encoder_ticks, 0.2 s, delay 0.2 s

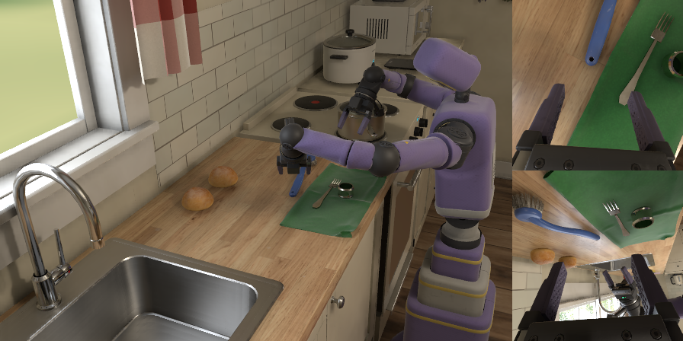R joints 97 37 -67 113 -85 73 8, 362 17 145, 22 59 -78, -94 34 0, 66. L joints 113 62 -97 61 -53 88 -69, 434 299 116, 20 -55 -81, -94 -35 0, 65. Torso joints 316. Camera -70 1493 759, 42 -79 -44, -90 -44 -5
3156,2465,1287,3336,1078,2874,2142,66,3332,2757,944,2739,1442,3046,1263,65,316

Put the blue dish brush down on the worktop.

3155,2466,1287,3334,1079,2874,2139,66,3398,2865,965,2746,1402,3092,1330,65,316
